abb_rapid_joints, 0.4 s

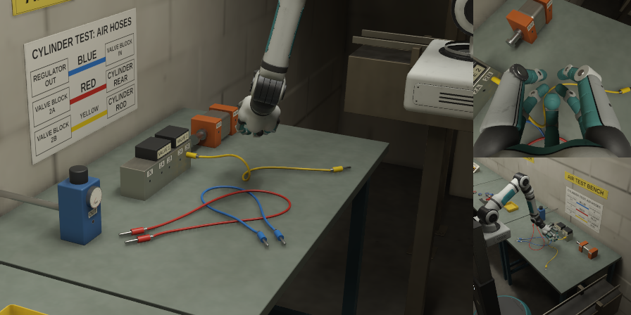R joints -7 57 111 80 -44 128, 590 -112 131, 35 -65 -67, -77 20 -60, 26, tips 0 -28 146, 27 -9 147, 8 11 147, 12 -17 93, -13 -4 147. Torso joints 912. Base. Camera -55 1714 826, 33 -87 -37, -93 -37 3
MoveAbsJ [-6.5,57.1,110.5,79.7,-44.4,127.9], vmax, fine, tool0;
g_MoveTo 25.9;
Set_thumb [0.0,-28.0,146.2];
Set_index [27.1,-8.9,146.9];
Set_middle [8.2,11.3,147.0];
Set_ring [12.2,-17.0,93.3];
Set_little [-13.0,-4.4,146.8];
Set_torso [911.5];
Set_base [0.0,0.0,0.0];

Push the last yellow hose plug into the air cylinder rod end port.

MoveAbsJ [-6.6,58.3,105.9,100.4,-48.2,122.5], vmax, fine, tool0;
Set_thumb [0.0,-28.1,146.3];
Set_index [27.3,-8.8,146.8];
Set_middle [8.0,11.4,147.0];
Set_ring [12.2,-16.9,93.2];
Set_little [-13.0,-4.3,146.9];
Set_base [0.1,0.0,0.0];
